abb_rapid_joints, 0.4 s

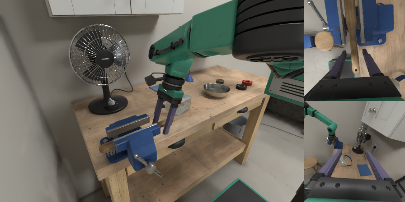R joints 40 48 -7 102 -60 76 -52, 427 -99 386, 20 96 -21, 97 -17 18, 80. L joints 42 116 -55 123 -96 76 106, 281 419 89, 0 30 -96, 100 -1 0, 52. Torso joints 730. Camera -70 666 414, 75 -46 -47, -53 -85 -3
T_ROB_R: MoveAbsJ [39.7,48.1,-7.0,102.3,-60.5,76.3,-52.5], vmax, fine, tool0;
T_ROB_R: g_MoveTo 80.0;
T_ROB_L: MoveAbsJ [42.1,116.0,-55.0,123.3,-96.4,75.7,106.2], vmax, fine, tool0;
T_ROB_L: g_MoveTo 52.0;
Set_torso [730.3];

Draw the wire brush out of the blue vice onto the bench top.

T_ROB_L: MoveAbsJ [42.0,115.9,-55.0,123.2,-96.4,75.6,106.2], vmax, fine, tool0;
T_ROB_L: g_MoveTo 12.0;
